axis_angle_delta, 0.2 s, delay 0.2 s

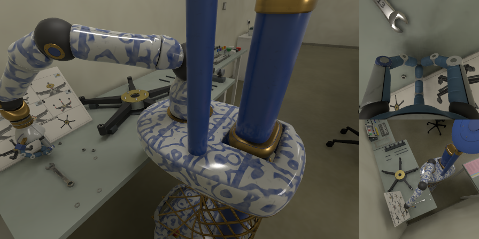R 531 359 794, 1 0 -100, 91 42 0, 10, tips 0 -13 132, 12 6 132, -11 6 132. Base. Camera -230 452 1296, 49 -66 -56, -82 -58 -3

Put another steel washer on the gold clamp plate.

position: 0.0 -7.8 4.0; rotation: -0.46 0.89 0.01 0.1; gripper: 0.0; thumb: 0.0 0.2 -0.2; index: -0.4 -0.2 -0.3; middle: 0.4 -0.2 -0.3
base: 0.0 0.0 0.0
